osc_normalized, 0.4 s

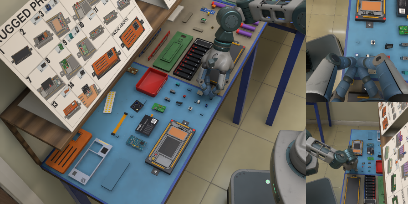R 384 -222 55, 18 47 -87, 44 -82 -36, 10, tips 0 -15 157, 14 0 157, 0 14 157, -14 0 157. Base. Camera 434 551 1061, 12 -58 -81, -99 -10 -8

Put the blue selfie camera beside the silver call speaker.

[0.063, 0.175, -0.096, 0.002, 0.001, -0.073, 0.86, 0.000, 0.000, 0.000, 0.000, 0.000, 0.000, 0.000, 0.000, 0.000, 0.000, 0.000, 0.000, 0.000, 0.000, 0.000]
